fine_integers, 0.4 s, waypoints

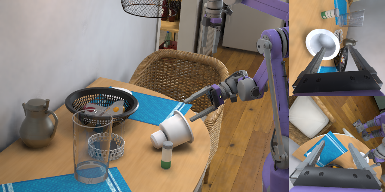R 350 -369 1045, 0 0 -100, -68 73 0, 80. L 326 -28 890, 65 64 -41, 29 29 91, 78. Camera -39 1622 1680, 29 -87 -41, -94 -35 7
35041,-36906,104491,11545,-29207,17,8000,32566,-2831,89047,9009,21504,13886,7809

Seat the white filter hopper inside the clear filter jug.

35047,-36908,104488,11545,-29207,16,8000,35497,-428,87539,9024,21432,14035,7809
